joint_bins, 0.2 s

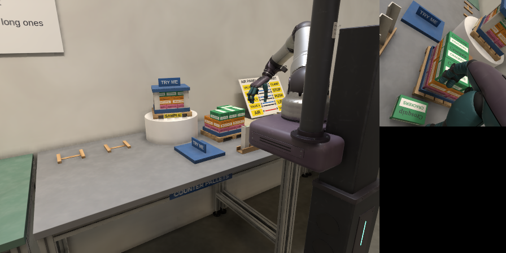R joints 51 62 23 51 13 86 -118, 543 -304 1017, 0 0 -100, 20 98 0, 70, tips 15 4 125, 24 89 125, 6 90 125, -10 40 66, -21 39 60. Torso joints 758. Base. Camera -390 695 1275, 82 -48 -29, -51 -86 -3

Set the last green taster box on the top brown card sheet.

123 141 128 109 120 144 113 187 128 128 128 128 128 128 128 128 128 128 128 128 128 128 128 128 128 128 128
